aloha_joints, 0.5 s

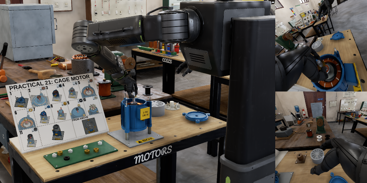R joints 51 71 -77 114 27 -26 109, 524 -227 1016, 23 66 -72, 94 -33 0, 66, tips 13 0 105, 19 79 106, 6 79 105, -8 34 55, -18 33 50. L joints 83 40 -116 95 105 -22 -11, 492 77 948, -18 -16 -97, -58 82 -3, 11, tips 15 -22 91, 14 -55 92, 5 -37 54, -8 -35 49, -18 -34 44. Torso joints 846. Base. Camera -808 933 1412, 80 -54 -27, -56 -83 -1
[1.452, 0.703, -2.026, 1.655, 1.824, -0.384, -0.190, 0.14, 0.015, -0.022, 0.091, 0.014, -0.055, 0.092, 0.005, -0.037, 0.054, -0.008, -0.035, 0.049, -0.018, -0.034, 0.044, 0.883, 1.244, -1.340, 1.985, 0.469, -0.449, 1.906, 0.82, 0.013, 0.000, 0.105, 0.019, 0.079, 0.106, 0.006, 0.079, 0.105, -0.008, 0.034, 0.055, -0.018, 0.033, 0.050, 0.846, 0.000, 0.000, 0.000]

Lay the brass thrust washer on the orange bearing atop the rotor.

[1.409, 0.692, -2.013, 1.622, 1.828, -0.373, -0.220, 0.00, 0.014, -0.025, 0.089, 0.015, -0.050, 0.091, 0.005, -0.038, 0.054, -0.008, -0.034, 0.049, -0.018, -0.034, 0.044, 0.884, 1.244, -1.341, 1.985, 0.471, -0.449, 1.905, 0.83, 0.012, 0.000, 0.105, 0.019, 0.079, 0.106, 0.005, 0.079, 0.106, -0.008, 0.034, 0.055, -0.018, 0.033, 0.049, 0.845, 0.000, 0.000, 0.000]
